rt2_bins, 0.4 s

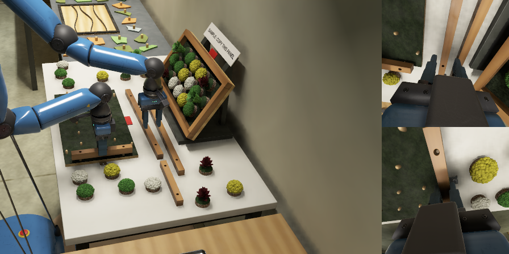R 400 -111 48, 0 0 -100, 0 -100 0, 21. L 594 -39 85, 0 0 -100, 100 4 0, 38. Base. Camera 218 -1415 1027, 30 78 -55, 95 -31 8

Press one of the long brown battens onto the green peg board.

0 128 128 125 128 128 128 230 128 128 128 128 128 128 151 128 128 128
